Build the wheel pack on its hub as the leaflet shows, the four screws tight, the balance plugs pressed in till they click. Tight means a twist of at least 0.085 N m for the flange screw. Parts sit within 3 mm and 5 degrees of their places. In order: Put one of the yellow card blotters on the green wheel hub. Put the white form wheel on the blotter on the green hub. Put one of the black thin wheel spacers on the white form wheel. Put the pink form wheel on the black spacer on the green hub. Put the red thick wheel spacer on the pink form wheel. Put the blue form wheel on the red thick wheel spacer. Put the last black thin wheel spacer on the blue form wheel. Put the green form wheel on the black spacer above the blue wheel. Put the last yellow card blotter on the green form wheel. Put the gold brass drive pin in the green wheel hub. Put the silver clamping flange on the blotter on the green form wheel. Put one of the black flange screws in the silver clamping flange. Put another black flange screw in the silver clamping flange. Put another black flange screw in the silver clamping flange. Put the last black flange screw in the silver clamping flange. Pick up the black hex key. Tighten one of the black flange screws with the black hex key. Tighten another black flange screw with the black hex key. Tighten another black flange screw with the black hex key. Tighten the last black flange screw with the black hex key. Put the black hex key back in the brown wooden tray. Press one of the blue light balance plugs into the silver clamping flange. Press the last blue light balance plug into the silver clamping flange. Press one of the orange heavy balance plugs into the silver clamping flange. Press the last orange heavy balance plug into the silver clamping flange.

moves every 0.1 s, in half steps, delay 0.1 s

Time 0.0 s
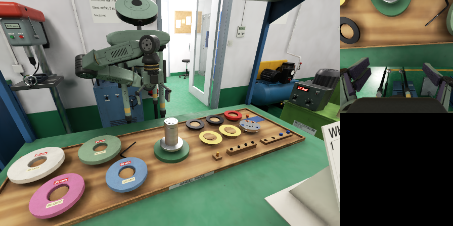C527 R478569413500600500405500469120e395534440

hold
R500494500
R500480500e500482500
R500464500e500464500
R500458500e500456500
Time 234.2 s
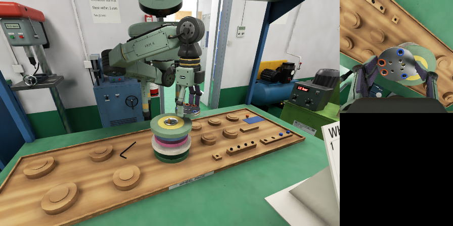C527 R512559373500600500443500418089e438526416

R444500477e470508520
R446500480498498501500e473506521
R461500486e482506513
R481500493e490504506
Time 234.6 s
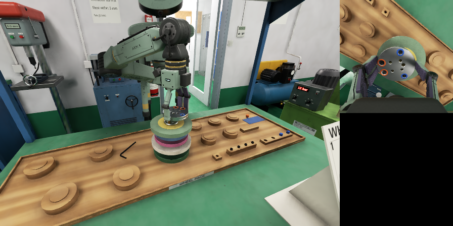C527 R500560368501600500443500418089e432529420

R493500498500500500500e495500504
hold
hold
R500494500
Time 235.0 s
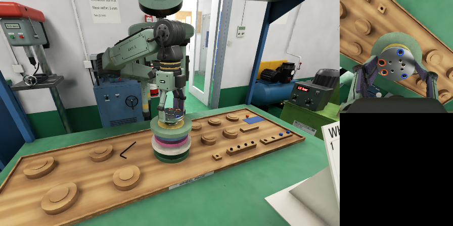C527 R497560367501600499443500418089e431529421

hold
R500498500e498492504
R500504500e497486508
R500506500e498484510
R500508500e498486510
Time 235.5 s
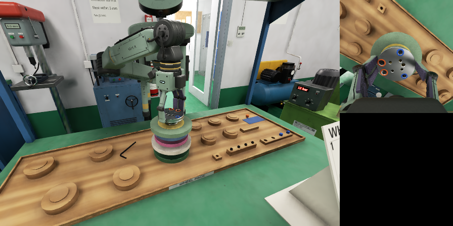C527 R497561367501600500443500418089e430528421

R500508500e497494505
R500506500e497500503
R500508500e497504500
R500508500e497506500
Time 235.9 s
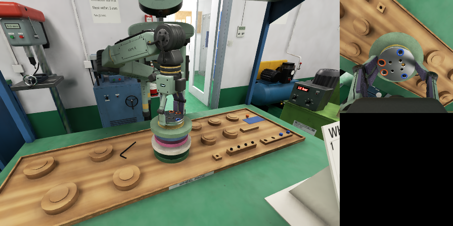C527 R497563367501600499443500418089e430527422

R500508500e497506500
R500508500e497502503
R500504500e498502501
Re498502501
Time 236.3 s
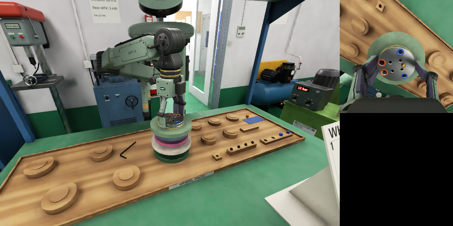C527 R497566367501600500443500418089e430528422

hold
hold
R500496500500500500500
hold
hold
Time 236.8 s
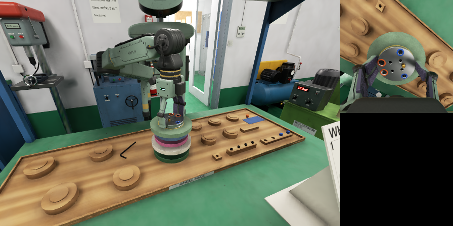C527 R497566367501600500443500418089e430528422

hold
R500500500500500500515
hold
hold
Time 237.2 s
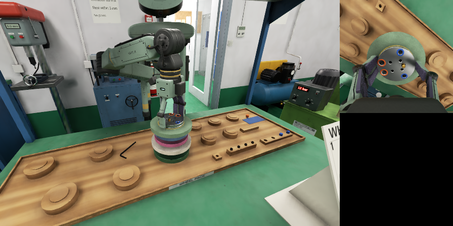C527 R497566367501600500443500418091e430528422

hold
hold
hold
R500498500
R501494502
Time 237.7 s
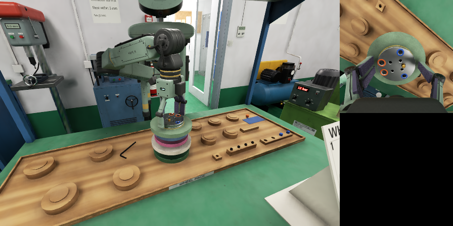C527 R497566367501600500443500418104e430528422

R501486502498500501500
R503472500
R510460499500502500500
R529462496500504500500
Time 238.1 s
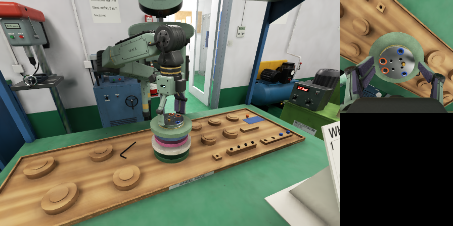C527 R498563367500600499443500418104e430527422

R554474493500508500460e543474479
R579496490500510500460e555480469
R592516490500512500460e562492462
R597534490500514500460e565502459
